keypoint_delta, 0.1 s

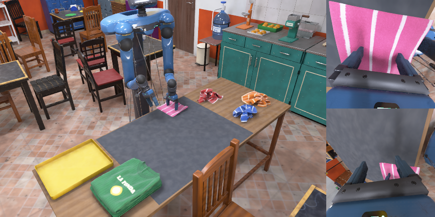R -108 1052 1624, 42 86 -29, -56 50 67, 80. L 38 1166 1762, 0 100 0, -66 0 75, 93. Base. Camera 1981, -2 56 83, 100 3 0

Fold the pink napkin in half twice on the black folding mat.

R500500500 L498502502498500504503500497 B500500500
